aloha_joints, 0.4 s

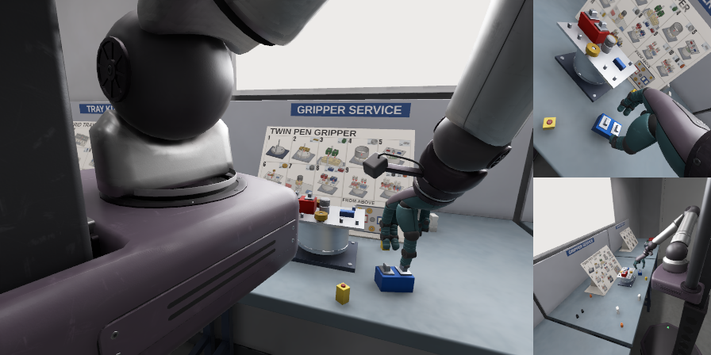R joints 89 60 55 121 -32 16 -57, 397 -153 72, 0 0 -100, 82 57 0, 45, tips 15 17 125, 23 77 125, 6 77 125, -10 40 66, -21 39 59. Torso joints 787. Base. Camera -107 -240 311, 78 58 -23, 60 -80 1
[1.553, 1.047, 0.967, 2.105, -0.562, 0.281, -1.001, 0.47, 0.015, 0.017, 0.125, 0.023, 0.077, 0.125, 0.006, 0.077, 0.125, -0.010, 0.040, 0.066, -0.021, 0.039, 0.059, 0.787, 0.000, 0.000, 0.000]

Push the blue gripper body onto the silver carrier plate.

[1.543, 1.069, 0.947, 2.098, -0.576, 0.268, -1.014, 0.47, 0.015, 0.017, 0.125, 0.023, 0.077, 0.125, 0.006, 0.077, 0.125, -0.010, 0.040, 0.065, -0.021, 0.039, 0.059, 0.786, 0.000, 0.000, 0.000]
